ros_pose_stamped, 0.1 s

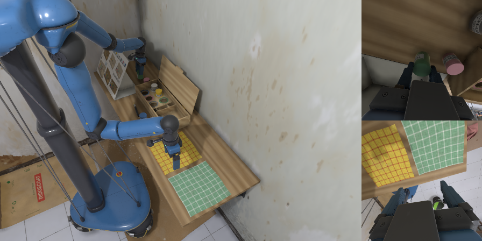R 337 -374 985, 0 0 -100, 0 -100 0, 94. L 434 527 876, -18 -4 -98, 21 -98 0, 43. Base. Camera 117 -1011 1900, 27 65 -71, 92 -39 -1
right_pose: {position: {x: 0.3368, y: -0.3735, z: 0.9851}, orientation: {x: 1.000, y: 0.000, z: 0.001, w: 0.001}}
right_gripper: {position: 0.0940}
left_pose: {position: {x: 0.4336, y: 0.5274, z: 0.8761}, orientation: {x: 0.990, y: 0.106, z: -0.094, w: 0.008}}
left_gripper: {position: 0.0433}
base: {forward: 0.0000, left: 0.0000, turn_left: 0.000}

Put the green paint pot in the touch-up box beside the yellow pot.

right_pose: {position: {x: 0.3363, y: -0.3741, z: 0.9850}, orientation: {x: 1.000, y: 0.000, z: 0.002, w: 0.000}}
left_pose: {position: {x: 0.4325, y: 0.5239, z: 0.9198}, orientation: {x: 0.990, y: 0.106, z: -0.095, w: 0.009}}
left_gripper: {position: 0.0335}
base: {forward: 0.0000, left: -0.0002, turn_left: 0.000}
